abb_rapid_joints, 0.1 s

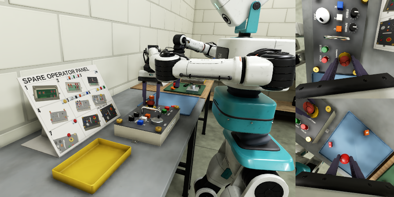R joints 96 87 -81 132 -79 102 -149, 303 -351 143, 0 0 -100, 26 -96 0, 38. L joints 86 -11 -82 67 83 -97 166, 432 -125 85, 0 0 -100, 100 -4 0, 54. Torso joints 356. Base. Camera 336 829 407, 11 -95 -30, -99 -13 3
T_ROB_R: MoveAbsJ [96.3,86.8,-80.5,131.9,-79.0,101.5,-149.0], vmax, fine, tool0;
T_ROB_R: g_MoveTo 37.6;
T_ROB_L: MoveAbsJ [86.0,-11.0,-82.1,67.4,83.2,-96.5,165.7], vmax, fine, tool0;
T_ROB_L: g_MoveTo 53.5;
Set_torso [356.5];
Set_base [0.0,0.0,0.0];

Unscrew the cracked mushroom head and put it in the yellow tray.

T_ROB_R: g_MoveTo 0.3;
T_ROB_L: MoveAbsJ [86.1,-11.1,-82.2,67.4,83.2,-96.5,148.0], vmax, fine, tool0;
Set_base [-0.1,0.0,0.0];
